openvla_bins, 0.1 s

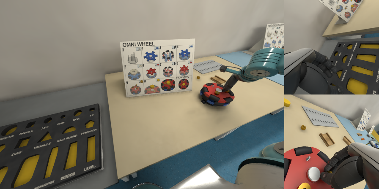R 440 -25 492, 2 69 72, 67 -54 50, 8, tips 24 38 123, 24 58 125, 6 64 126. L -429 164 176, 0 72 70, -22 68 -70, 31, tips 15 -24 125, 24 -70 126, 6 -70 125. Base. Head -23 44. Camera 413, 0 -72 -70

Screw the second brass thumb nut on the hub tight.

128 128 128 128 124 124 36 126 125 128 128 131 128 128 130 128 128 128 128 128 128 128 83 128 128 128 128 128 128 128 128 128 128 128 128 128 128
